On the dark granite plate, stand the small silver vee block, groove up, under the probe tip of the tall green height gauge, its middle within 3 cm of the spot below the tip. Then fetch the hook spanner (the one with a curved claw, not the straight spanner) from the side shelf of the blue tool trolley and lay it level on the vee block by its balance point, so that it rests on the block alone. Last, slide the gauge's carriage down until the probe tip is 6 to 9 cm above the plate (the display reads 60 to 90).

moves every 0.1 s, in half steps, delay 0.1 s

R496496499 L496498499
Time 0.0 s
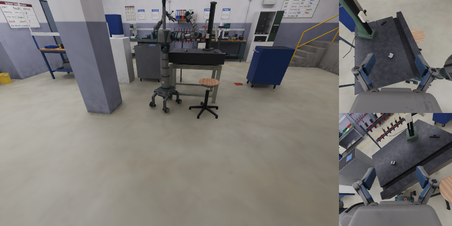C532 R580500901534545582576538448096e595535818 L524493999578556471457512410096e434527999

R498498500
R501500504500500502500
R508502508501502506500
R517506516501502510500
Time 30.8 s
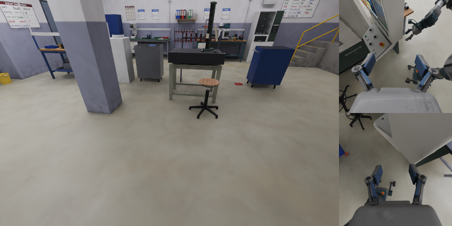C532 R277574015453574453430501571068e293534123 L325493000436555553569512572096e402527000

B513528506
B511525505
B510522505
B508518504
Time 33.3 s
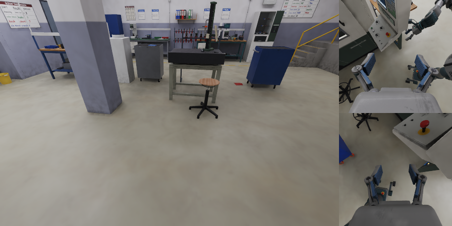C532 R293574000454574452428501570068e307533085 L342493000435556551567512573096e422527000

B494543497
B493546496
B492550496
B492553496
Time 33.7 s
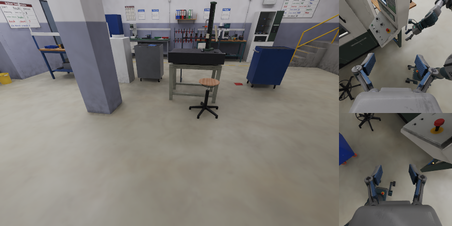C532 R306574000453574452429501570068e321533072 L355493000435556552568512572096e434527000

B492556496
B491559496
B490561495
B490563495
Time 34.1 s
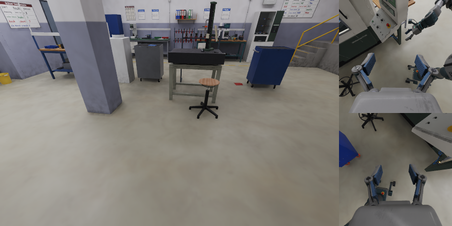C532 R323574000453574452430501571068e339533055 L371493000436556553569512571096e450527000

B491565495
B490567495
B489569495
B489570495
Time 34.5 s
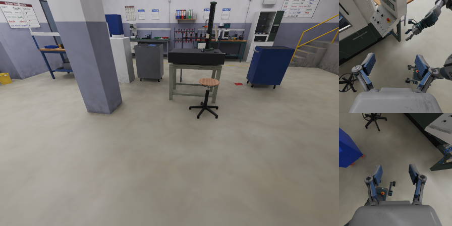C532 R343574000452574453431501572068e361533036 L390493000437556554570512570096e467527000

B490571495
B490573494
B489573494
B489573495
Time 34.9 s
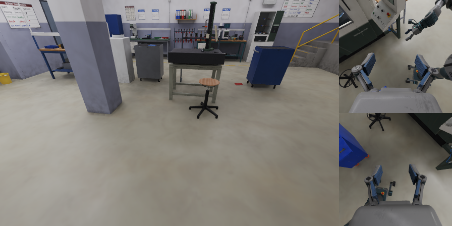C532 R364574000451574454432501574068e384533014 L410493000437556555571512569096e486527000

B489573495
B489574494
B489573494
B489572495
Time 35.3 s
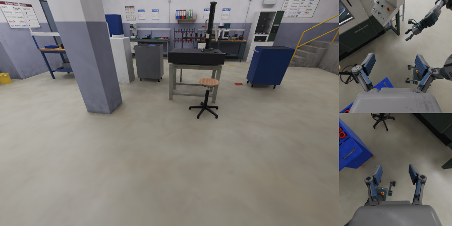C532 R385574000450574455434501575068e407534000 L430493000438556556573512568096e505527000

B489571495
B489570495
B490569495
B490568495
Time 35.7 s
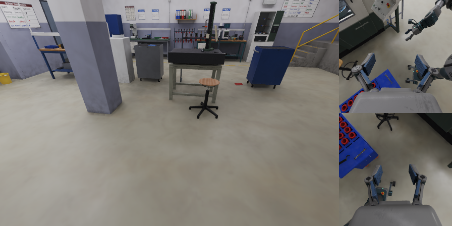C532 R406574000450574456435501576068e430534000 L450493000439556557574512567096e524527000

B490566495
B490564495
B491561495
B491559496
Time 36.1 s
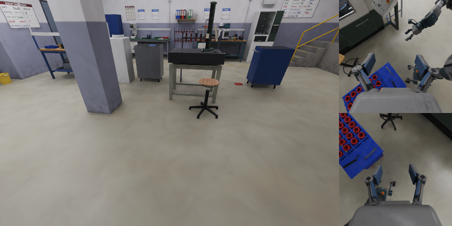C532 R425574000449574457436501577068e450534000 L468493000440556558575512565096e541527000

B491557496
B492554496
B493550496
B493547496
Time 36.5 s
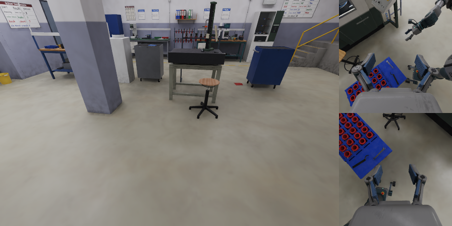C532 R441574000448574457437501578068e467534000 L483493000441556559575512564096e555527000

B493544497
B494541497
B495537497
B495533498
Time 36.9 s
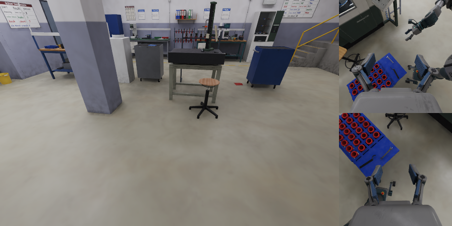C532 R453574000448574458438501578068e481534000 L494493000442555559576512564096e566527000

B495529498
B496525498
B497521498
B497517499
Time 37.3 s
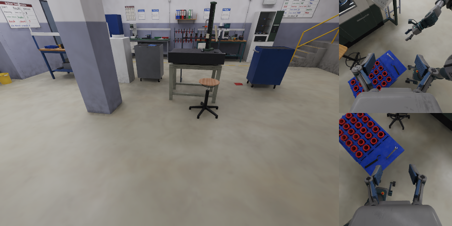C532 R462574000448574458438501579068e490534000 L502493000442555560577512563096e573527000

B498513499
B499509499
B499505500
hold
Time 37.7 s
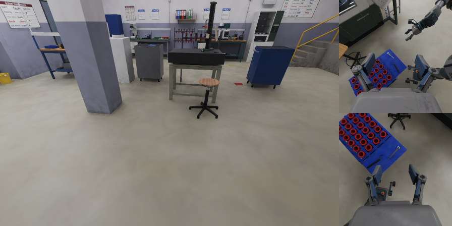C532 R465574000447574459439501579068e494534000 L505493000442555560577512563096e576527000

hold
hold
hold
hold
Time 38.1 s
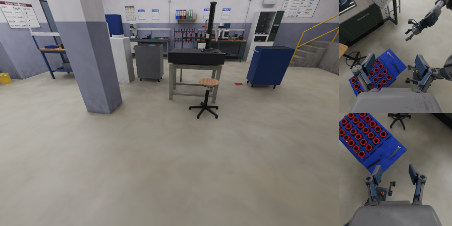C532 R465574000448574458439501579068e494534000 L505493000442556560577512563096e576527000

hold
L502514500500498500500
L500536502500496500497
L499560502500494498500
